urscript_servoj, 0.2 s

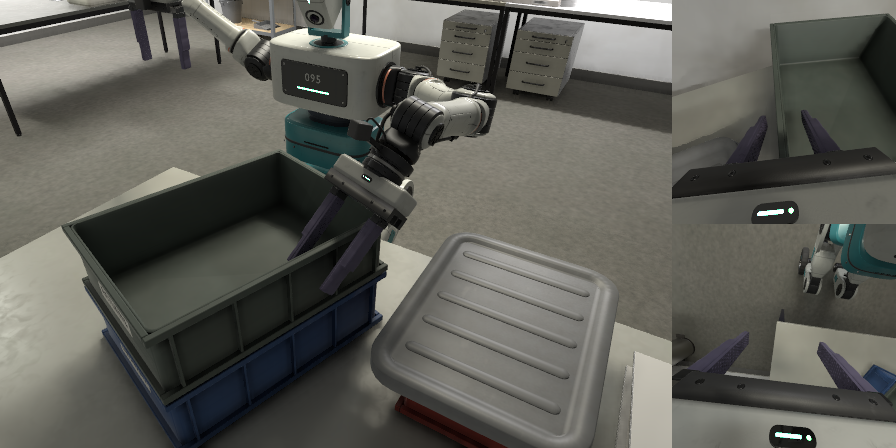R joints 157 53 -117 95 -49 115 -138, 343 -312 301, 0 0 -100, 0 100 0, 128. L joints 105 46 -89 49 -75 62 -14, 734 387 200, 67 -26 -70, -29 -95 7, 64. Torso joints 204. Camera 1174 688 651, -71 -42 -57, -52 86 1
servoj([2.7435, 0.9287, -2.0423, 1.6634, -0.8526, 2.0126, -2.4071]) # right
rq_move(0) # right
servoj([1.8367, 0.8061, -1.5600, 0.8621, -1.3102, 1.0806, -0.2394]) # left
rq_move(128) # left
set_torso([0.204])

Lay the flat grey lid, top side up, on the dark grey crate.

servoj([1.8950, 0.8650, -1.5679, 0.9557, -1.3406, 1.1271, -0.1929]) # left
